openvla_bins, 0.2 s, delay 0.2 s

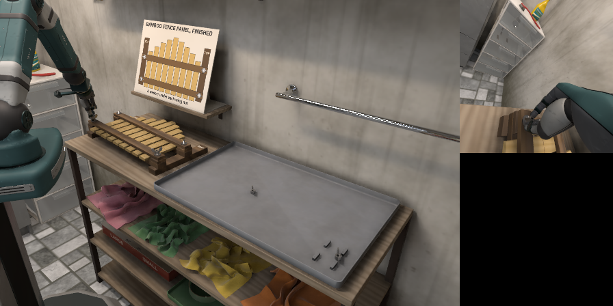R -573 -155 1523, 14 87 48, -18 -45 87, 4, tips 16 33 125, 16 59 126, 7 44 67. Base. Camera 650, 0 -89 -46

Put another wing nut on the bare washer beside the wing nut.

128 128 128 128 128 128 14 128 124 128 128 132 128 128 128 128 128 128 128
